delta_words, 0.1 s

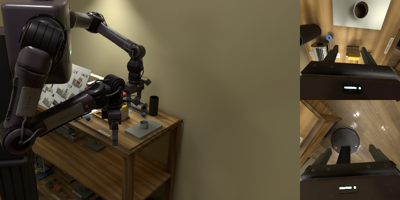R -110 589 959, 0 100 0, 21 0 -98, 110. L -50 651 1391, 0 100 0, -64 0 -77, 67. Base. Camera 776, 2 41 91, 100 -6 0

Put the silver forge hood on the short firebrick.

R right 0 tipaway 0 L right 32 down 10 near 41 tipaway 0 B500500500
